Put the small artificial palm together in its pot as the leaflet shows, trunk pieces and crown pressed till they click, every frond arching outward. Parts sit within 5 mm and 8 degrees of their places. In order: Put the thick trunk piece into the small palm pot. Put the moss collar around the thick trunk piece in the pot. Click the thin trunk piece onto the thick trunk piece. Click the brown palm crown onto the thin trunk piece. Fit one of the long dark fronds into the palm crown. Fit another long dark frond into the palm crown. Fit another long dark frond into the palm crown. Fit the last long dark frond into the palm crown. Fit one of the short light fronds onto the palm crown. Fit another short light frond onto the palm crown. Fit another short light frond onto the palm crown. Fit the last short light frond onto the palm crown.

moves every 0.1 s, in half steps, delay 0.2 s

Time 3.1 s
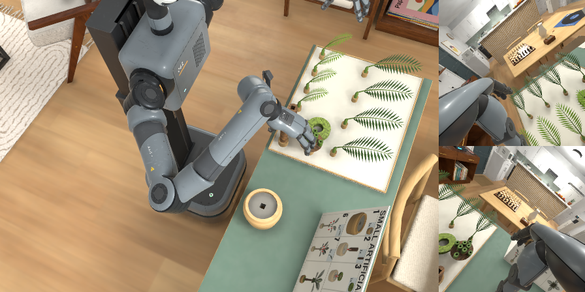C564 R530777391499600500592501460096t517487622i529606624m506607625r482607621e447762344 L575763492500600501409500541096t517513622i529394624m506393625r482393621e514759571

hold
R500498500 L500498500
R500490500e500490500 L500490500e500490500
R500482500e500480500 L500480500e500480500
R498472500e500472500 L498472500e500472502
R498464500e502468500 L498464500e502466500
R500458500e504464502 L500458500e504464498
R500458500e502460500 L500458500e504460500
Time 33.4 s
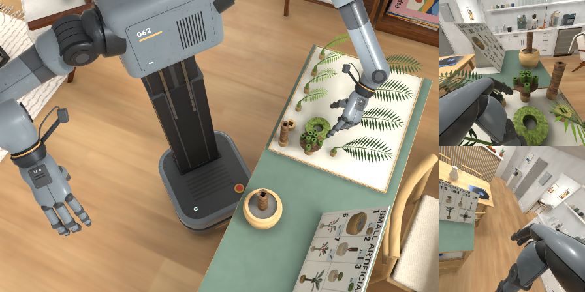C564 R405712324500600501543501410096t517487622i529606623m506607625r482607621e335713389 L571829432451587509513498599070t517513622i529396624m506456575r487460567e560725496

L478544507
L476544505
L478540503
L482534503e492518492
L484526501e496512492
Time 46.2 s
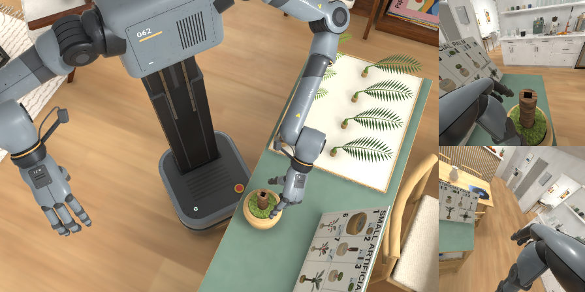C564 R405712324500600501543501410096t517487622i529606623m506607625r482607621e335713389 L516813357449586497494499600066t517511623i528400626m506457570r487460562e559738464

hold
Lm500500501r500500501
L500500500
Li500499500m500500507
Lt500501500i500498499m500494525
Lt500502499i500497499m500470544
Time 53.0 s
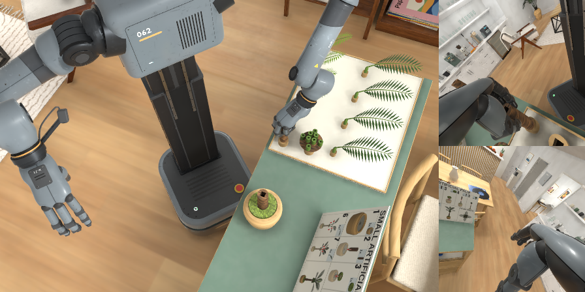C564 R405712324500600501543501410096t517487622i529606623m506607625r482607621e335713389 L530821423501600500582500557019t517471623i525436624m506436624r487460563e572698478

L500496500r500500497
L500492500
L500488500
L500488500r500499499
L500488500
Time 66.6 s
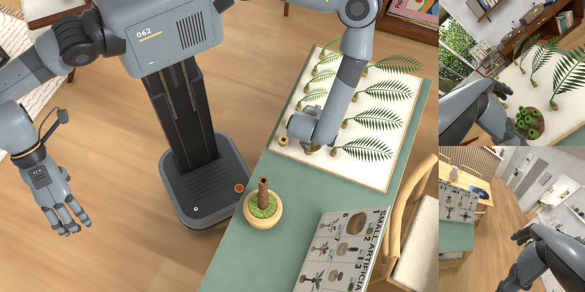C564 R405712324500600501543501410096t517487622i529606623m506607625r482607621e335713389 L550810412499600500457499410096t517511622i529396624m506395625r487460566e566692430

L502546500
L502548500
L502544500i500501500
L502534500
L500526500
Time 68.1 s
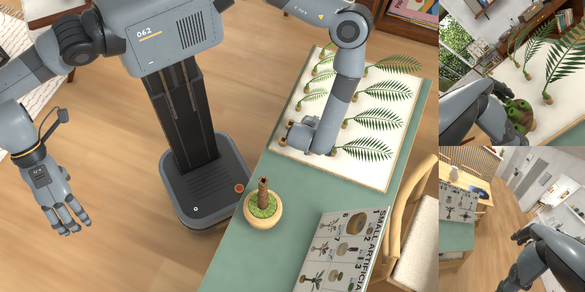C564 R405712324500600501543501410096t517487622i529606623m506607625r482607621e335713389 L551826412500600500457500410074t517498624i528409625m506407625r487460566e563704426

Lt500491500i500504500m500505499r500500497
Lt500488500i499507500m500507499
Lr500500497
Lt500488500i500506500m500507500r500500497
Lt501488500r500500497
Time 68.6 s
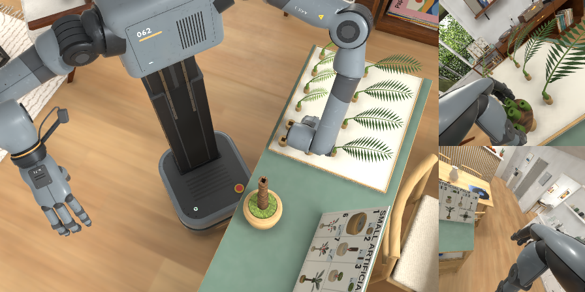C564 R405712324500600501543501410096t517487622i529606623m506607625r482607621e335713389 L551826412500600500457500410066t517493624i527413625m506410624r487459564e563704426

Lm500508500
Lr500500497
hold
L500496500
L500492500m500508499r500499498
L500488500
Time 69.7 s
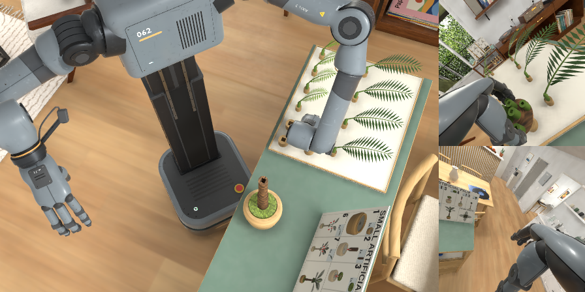C564 R405712324500600501543501410096t517487622i529606623m506607625r482607621e335713389 L551823412500600500457500410064t517493624i527414625m506410625r487458557e564702426

L500488500
L500488502
L500488500
L500490500
L500494500
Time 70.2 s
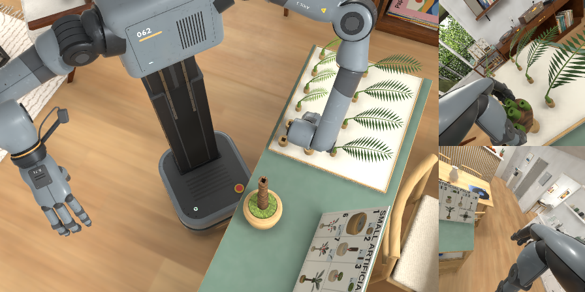C564 R405712324500600501543501410096t517487622i529606623m506607625r482607621e335713389 L551820412500600500457500410064t517493624i527414625m506410625r486458557e565700427

hold
L500498500
hold
L498496500
L498480498502504502500
L496460492504512504500
L485438473506528506500
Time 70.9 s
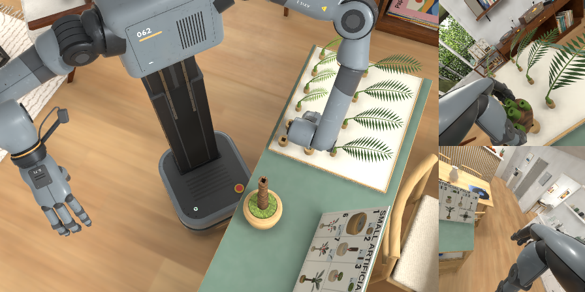C564 R405712324500600501543501410096t517487622i529606623m506607625r482607621e335713389 L551819412500600500457500410064t517493624i527414625m506410625r486458557e565698428

L477420453506542508500
L468410436503548510500
L462406428503550510500e483436481
L456404423499550510500e479436481
L454404423498550508500
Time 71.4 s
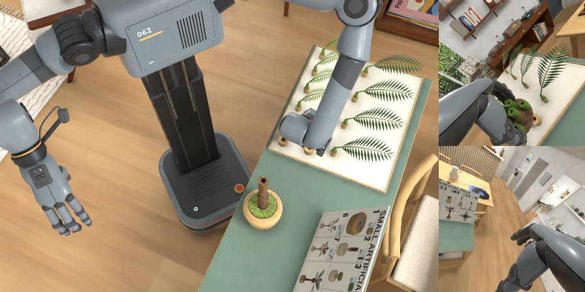C564 R406712324500600501543501410096t517487622i529606623m506607625r482607621e335713389 L546801402494600504433499426064t517493624i527414625m506410625r486458557e564686427

L456406427496550506500
L456408431496550504500
L452408431494552502500
L450406433492552500500
L448404435492552500500
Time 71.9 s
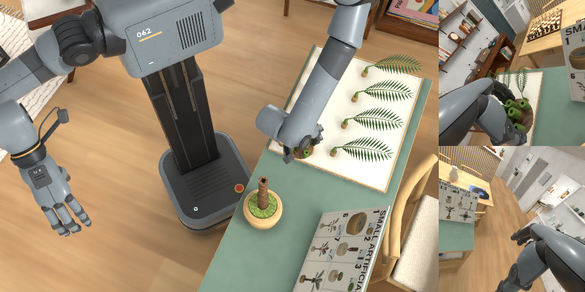C564 R405712324500600501543501410096t517487622i529606623m506607625r482607621e335713389 L534775382490599507406493466064t517493624i527414625m506410625r486458557e559670423

L445402437492554498500e472446500
L441410439490556495500
L441424443488556493500
L452454459492548494500
L469484474498538494500
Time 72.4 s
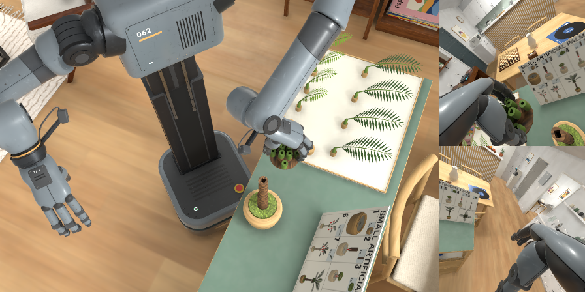C564 R405712324500600501543501410096t517487622i529606623m506607625r482607621e335713389 L519749364495600503402494517064t517493624i527414625m506410625r486458557e552656422

L487510487500522496500
L496522496500508500500
L500518500
hold
hold
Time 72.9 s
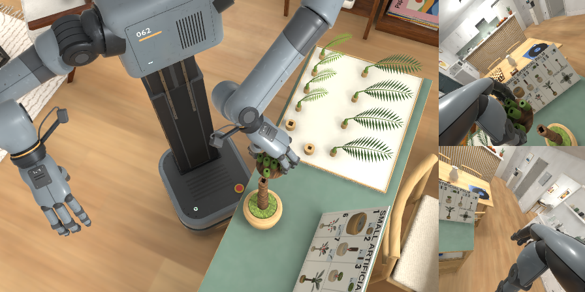C564 R405712324500600501543501410096t517487622i529606623m506607625r482607621e335713389 L512745358500600502411499545064t517493624i527414625m506410625r486458557e549654420

L500498502
L498500502
L486502499
L474506499t499489499i501503500
L476510497
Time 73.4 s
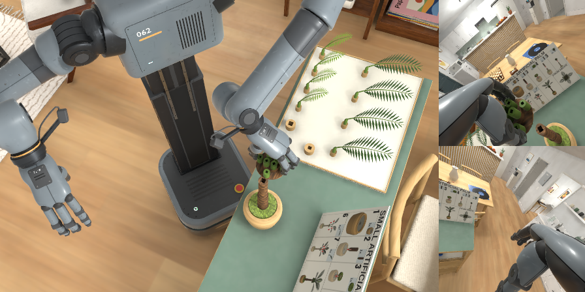C564 R405712324500600501543501410096t517487622i529606623m506607625r482607621e335713389 L512746358499600502411499545064t517493624i527414625m506410625r486458557e549655420

L482514497
L490514499500502500500
L498514502
L502508502t502489500i501503500
hold
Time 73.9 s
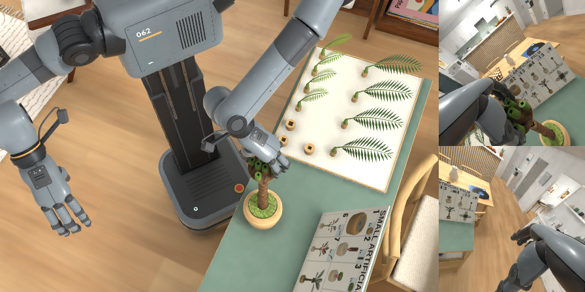C564 R405712324500600501543501410096t517487622i529606623m506607625r482607621e335713389 L507749357499600502411499545064t516493623i527414625m506410625r486458557e545656415

hold
hold
hold
L498504500
L498508498
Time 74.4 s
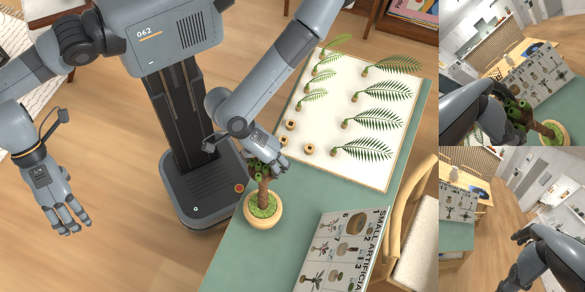C564 R405712324500600501543501410096t517487622i529606623m506607625r482607621e335713389 L507750357499600502411499545064t517493624i527414625m506410625r486458557e545657415

L500510500
L502512500
L500512502
L500510502i500505500m500507499
L500510502
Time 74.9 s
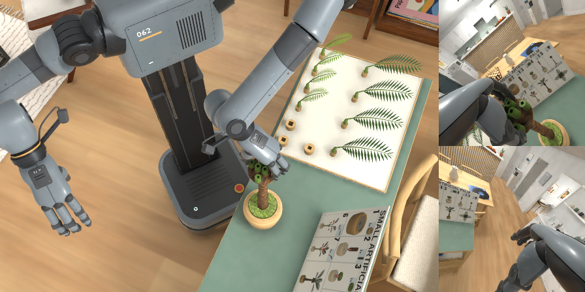C564 R405712324500600501543501410096t517487622i529606623m506607625r482607621e335713389 L507753357499600502411499545064t517493624i527414625m506410625r486458557e545658414

L498510500
L498510500
L500510500
L500510502
L500510502
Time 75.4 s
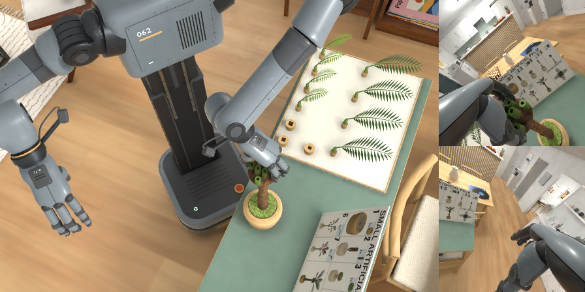C564 R405712324500600501543501410096t517487622i529606623m506607625r482607621e335713389 L507756357500600502411499545064t517492624i527415625m506410624r486458557e545659413

L500510502
L500508502
L500510502e492500496
L500514502
L498516502
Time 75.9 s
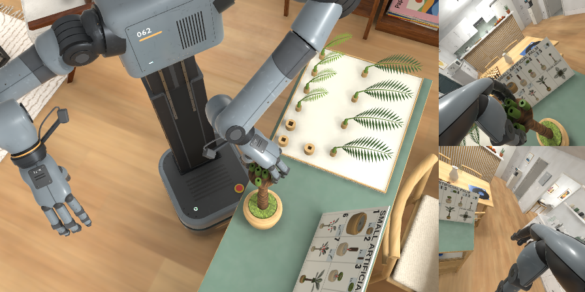C564 R405712324500600501543501410096t517487622i529606623m506607625r482607621e335713389 L507758357500600501411499545064t517492624i527415625m506410624r486458557e545660412

L500520502
Lt500491500i500503500m500507500
L500500500t500492500i500502500
L500500500502500502500
hold
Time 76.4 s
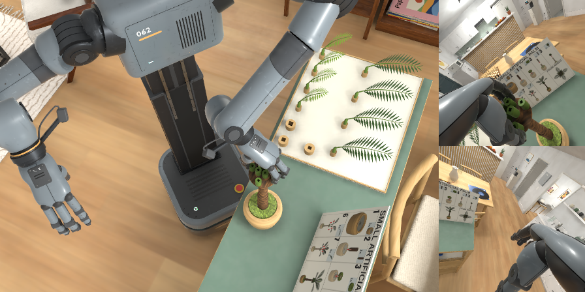C564 R405712324500600500543501410096t517487622i529606623m506607625r482607621e335713389 L507759357500600500411500545063t517492624i527415625m506410624r486458557e543660411

L500502500
hold
hold
L500498500
L498496500
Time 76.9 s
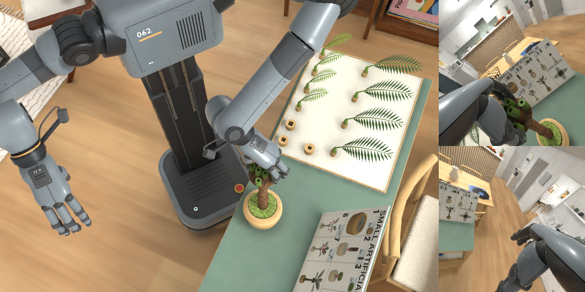C564 R405712324500600501543501410096t517487622i529606623m506607625r482607621e335713389 L507759357500600501411500545063t517492624i527415625m506410624r486458557e544660411

L498496500
Lt501490500i500505500m500509500
hold
hold
hold
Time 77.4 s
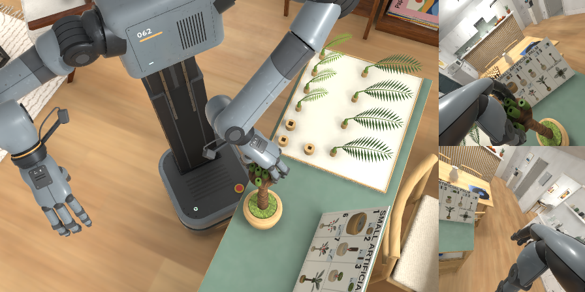C564 R406712324500600501543501410096t517487622i529606623m506607625r482607621e335713388 L507759357500600501411499545063t517492624i527416625m506410624r486458557e544660411

L500498500i500504500
L500500500t500496501i500499501m500503500r500500502
Lt500507501i501493501m500495500r500501505
Lt500514499i502484500m500489500r500501505
Lt500516499m500489500r500502507
Lt500511499i501487499m500491500r500501505
Li500495499m500497500r500501504
Li500499500r500500502
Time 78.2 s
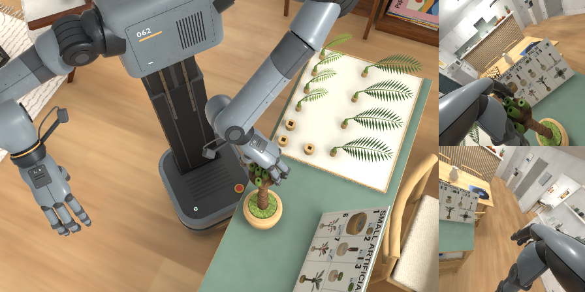C564 R405712324500600501543501410096t517487622i529606623m506607625r482607621e335713389 L506758357500600501411499545090t517506623i528401625m506399625r487460564e544660411

L500496502t500499500m500501500
L498476502
L498454502t500496500i500503500m500503500
L502440502500498500500t500491500i499509500m500508500
L508440506502494500500t500487500i499511500m500512500
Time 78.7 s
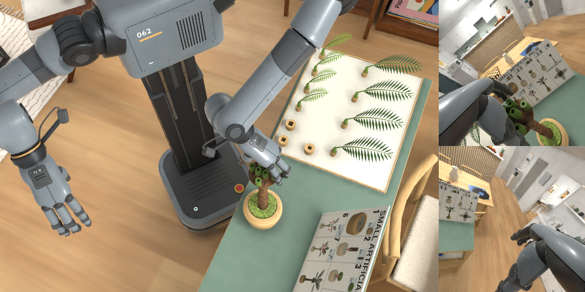C564 R405712324500600501543501410096t517487622i529606623m506607625r482607621e335713389 L506755357499600501411499545093t517508623i529398625m506398625r487460566e544659412

L519462519504482502500t500488500i499511500m500512500
L534492534506470504500t500487500i499511500m500512500
L555524553510460505500t500486500i499511500m500512500
L570552568516452505500t500486500i499511500m500512500
L574572570516450503500t500489500i499511500m500512500e531532514
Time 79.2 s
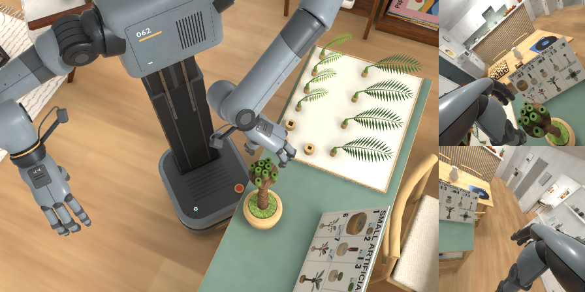C564 R405712324500600501543501410096t517487622i529606623m506607625r482607621e335713389 L511746363497600504405496530060t517491624i527415625m506414625r487460567e548654419

L572584566514452499500t500502500i500501500m500501500
L571592560510452497500t500498499i500503499m500502499r500500499
L569596554506452494500t500501500i500504500m500502500r500500501
L567596552504454494500t500497500m500505500r500500501
L567596554502456492500t500497500i500504500r500500501
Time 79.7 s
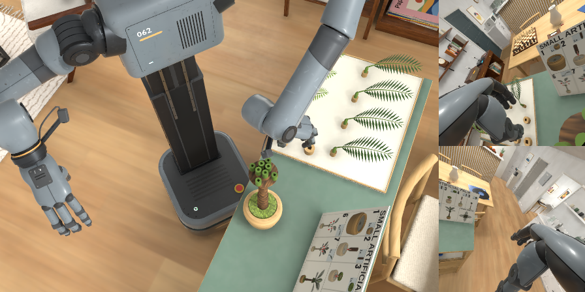C564 R405712324500600501543501410096t517487622i529606623m506607625r482607621e335713389 L531768381492599513402494483040t517481623i526425625m506424624r487460566e556664423

L569592554501456490500t500496500i500502500m500504500
L567590554497456490500i500503500m500501500r500500499
L565590554495456488500t500494499i500505499m500503499r500500497e514552507
L563590554495458486500t500501500i500501500m500501500r500500499e510552505
L559590553493458486500t500500501i500499500r500500501
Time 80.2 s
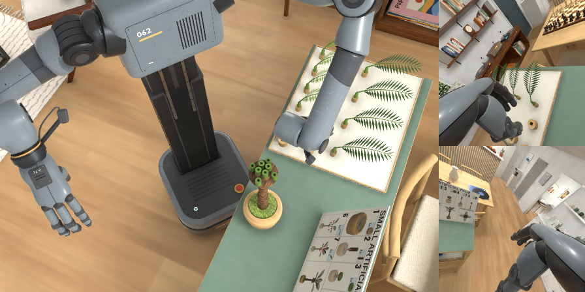C564 R405712324500600501543501410096t517487622i529606623m506607625r482607621e335713389 L550794395495599510418501443030t517477623i526431625m506430624r487460567e562680425

Re500498500 L557590553489460483500t500501501e513566521
L550582543487464485500r500500501e513566525
L538570532487470489500e509554523
L525554515490482493500
L512538503494494496500
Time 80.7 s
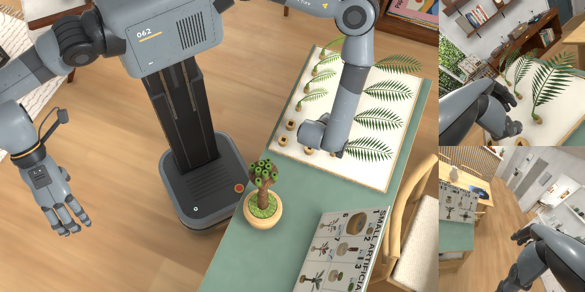C564 R405712324500600501543501410096t517487622i529606623m506607625r482607621e335713389 L565818408506600502445505417029t517476624i526431625m506431624r487460567e566696429

L504520496
hold
hold
L500498500
hold
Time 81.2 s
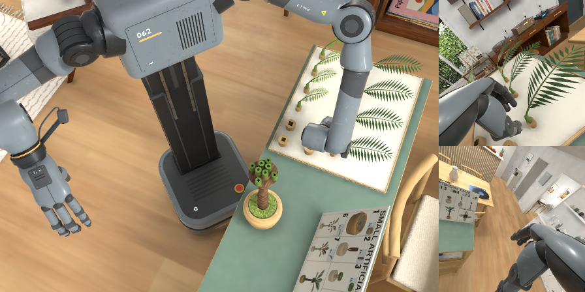C564 R405712324500600501543501410096t517487622i529606623m506607625r482607621e335713388 L568825409509600498449503414029t517476624i526431625m506431624r487460567e565703429

hold
L506518498t500499500i500501500m500501500
L512536497
L512544499
L512542499
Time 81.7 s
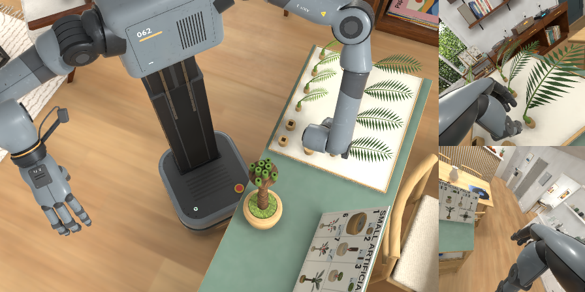C564 R405712324500600501543501410096t517487622i529606623m506607625r482607621e335713388 L569827409509600498449503414028t517475624i526431625m506431624r487460567e565704429

L510534499
L506524496
L502514498
hold
hold
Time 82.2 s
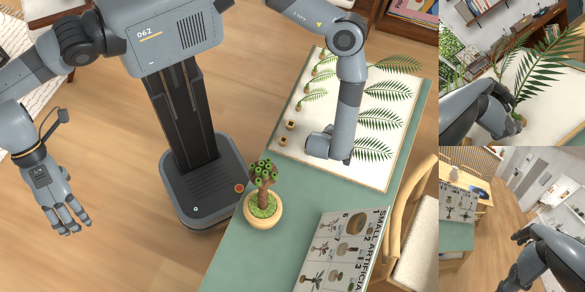C564 R405712324500600501543501410096t517487622i529606623m506607625r482607621e335713388 L572836408509600498449503414027t517475624i525432625m506432624r487460567e562713427

Lt500497500i500503500m500502500
Lt500494500i500505500m500505500
Li500505500
Lt500495500i500505500m500505500
Lt500495500i500505500m500505500
Lt500495500i499505500m500505500
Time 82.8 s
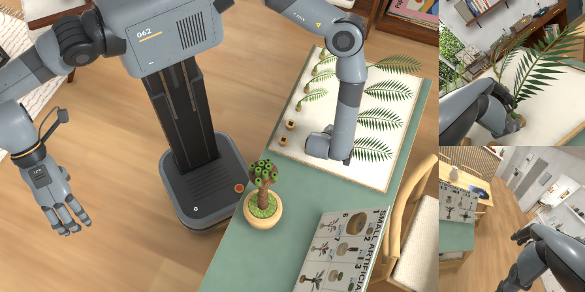C564 R405712324500600501543501410096t517487622i529606623m506607625r482607621e335713388 L572837408509600498449503414018t517470624i525436625m506435624r487460567e562714427

Lt500495500i499506500m500505500
Lt500495500i499506500m500505500
Lt500499500i499506500m500505500
L500500500i500501499m500505500
Lt500493498i500504499m500501499
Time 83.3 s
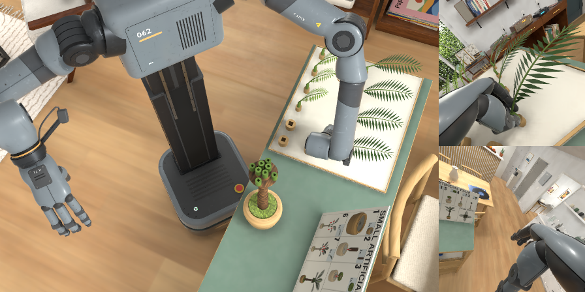C564 R405712324500600501543501410096t517487622i529606623m506607625r482607621e335713388 L572837408509600498449503414005t517465624i524443625m506443625r487460567e562713427

Lt501484495i500506497m500503497r500500497
L500498500t502483494i499507497m500504497
L500488500t502485495r500500497
L500478500i499507497m500506497r500500497
L500470500m500507497r500500497
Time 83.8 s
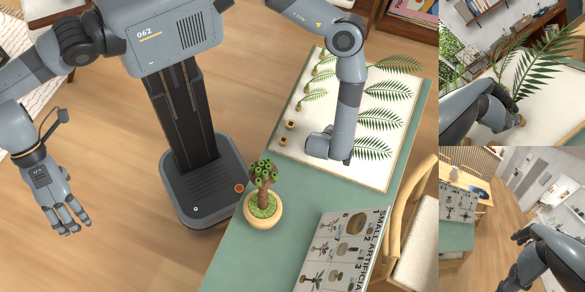C564 R405712324500600501543501410096t517487622i529606623m506607625r482607621e335713388 L572837408509600498449503414003t517463624i524445625m506444624r487460565e562713427

L500466500i499508498r500500497
L500470500t502485495r500500497
L500476500i499508497
L500486500r500499497
hold
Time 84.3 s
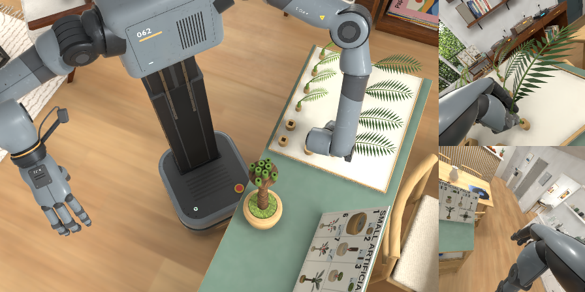C564 R405712324500600501543501410096t517487622i529606623m506607625r482607621e335713388 L572829408509600498449503414002t517463624i524445625m506444624r487460560e564707429

hold
L500482498502500500500t502484494i499509497m500508496r500499499
L496460492504498500500
L485438475508494500500r500499499
L472422458510492499500t503483494m500509496r500499499
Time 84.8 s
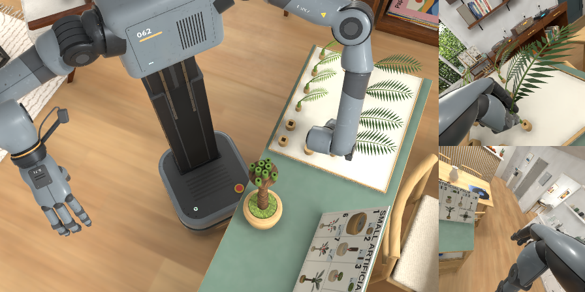C564 R405712324500600501543501410096t517487622i529606623m506607625r482607621e335713388 L572826408509600499449503414002t517462624i524445625m506444624r487459557e565705429

L461414444510492501500t503482493i499510496
L453412437510494503500
L450410433508496502500
L450410433504498502500
L448412435502498502500e480460471
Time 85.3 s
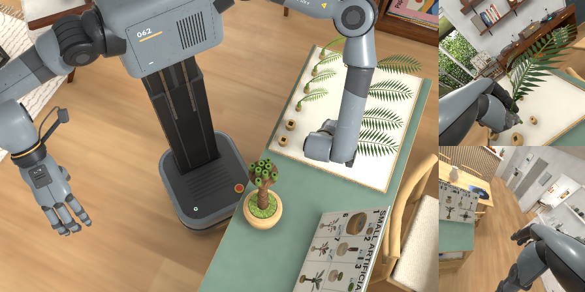C564 R405712324500600501543501410096t517487622i529606623m506607625r482607621e335713388 L564805396508599507454510412001t517462623i524445625m506444624r486457556e564695425

L445412437502498502500e476460469
L443410439502500502500
L441410441
L441412443498502500500
L441416445498504500500
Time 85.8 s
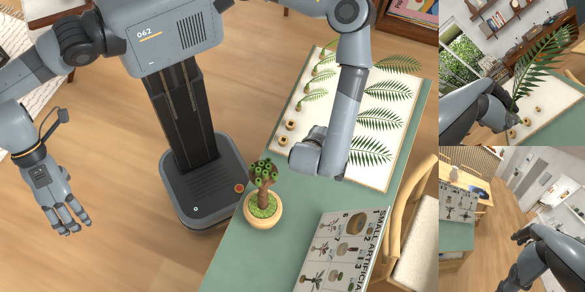C564 R405712324500600501543501410096t517487622i529606623m506607625r482607621e335713388 L548778377506599509455511411001t517462623i524445625m506444624r486457556e557683416

L439414448498504500500e458452468
L439412452496504500500e452440469
L438410454494504498500e447436475
L436414458494504498500e443438479
L440424461492504498500e443446481
